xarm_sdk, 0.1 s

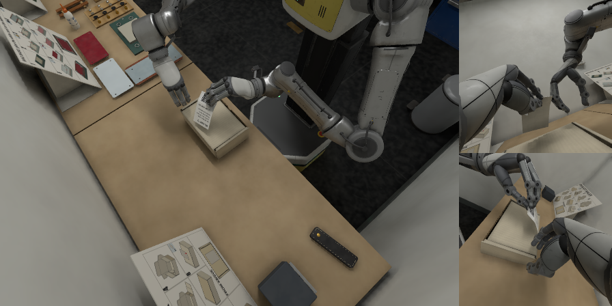R 592 -120 929, -3 3 -100, 23 97 2, 40, tips 14 23 134, 25 79 136, 6 79 135, -11 80 131. L 538 -15 975, 80 -42 -43, -47 1 -88, 0, tips 18 -45 133, 26 -56 135, 5 -56 135, -11 -49 130. Base. Camera 774 445 1654, -21 -34 -91, -78 62 -5
right.set_servo_cartesian([591.8, -119.9, 928.9, 178.9, -2.1, 166.8])
right.set_gripper_position(331)
right.move_thumb(14.0, 22.7, 133.8)
right.move_index(24.7, 79.2, 135.7)
right.move_middle(6.5, 79.2, 135.1)
right.move_ring(-11.1, 79.8, 131.3)
left.set_servo_cartesian([538.4, -14.6, 974.6, -116.2, -10.9, -112.2])
left.set_gripper_position(0)
left.move_thumb(17.7, -45.3, 133.4)
left.move_index(25.8, -56.3, 134.5)
left.move_middle(4.6, -56.0, 134.6)
left.move_ring(-11.5, -49.2, 129.7)
base.move(0.0, 0.0, 0.0)

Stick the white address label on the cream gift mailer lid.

right.set_servo_cartesian([591.8, -120.0, 928.7, 178.9, -2.1, 166.8])
right.move_thumb(13.5, 22.6, 133.8)
right.move_index(24.7, 79.0, 135.6)
right.move_middle(6.5, 79.1, 135.2)
right.move_ring(-11.1, 79.7, 131.3)
left.set_servo_cartesian([541.4, -14.6, 976.3, -114.3, -14.7, -120.6])
left.move_thumb(11.7, -71.3, 120.4)
left.move_index(22.8, -44.3, 128.5)
left.move_middle(5.6, -47.0, 129.6)
left.move_ring(-11.5, -49.0, 129.6)
base.move(0.0, 0.1, 0.0)
